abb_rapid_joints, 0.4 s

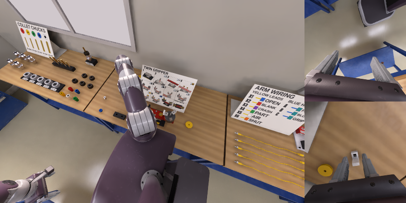R joints 50 74 16 41 0 49 -5, 408 -601 65, 0 0 -100, 71 71 0, 38. L joints 1 15 43 98 0 24 56, 398 195 182, 0 0 -100, -84 54 0, 89. Torso joints 859. Base. Head -69 61. Camera -34 -64 867, 17 -46 -87, -93 -36 0
T_ROB_R: MoveAbsJ [49.9,74.1,15.6,41.5,0.1,49.0,-4.9], vmax, fine, tool0;
T_ROB_R: g_MoveTo 37.7;
T_ROB_L: MoveAbsJ [1.3,15.1,43.3,97.8,0.1,23.7,56.2], vmax, fine, tool0;
T_ROB_L: g_MoveTo 89.3;
Set_torso [859.2];
Set_base [0.0,0.0,0.0];
Set_head [-69.2,60.6];

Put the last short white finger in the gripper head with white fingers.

T_ROB_R: MoveAbsJ [50.0,78.1,14.0,38.5,0.1,49.6,-5.1], vmax, fine, tool0;
T_ROB_L: MoveAbsJ [1.2,15.1,43.3,97.7,0.0,23.8,56.3], vmax, fine, tool0;
Set_base [-0.2,0.0,0.0];
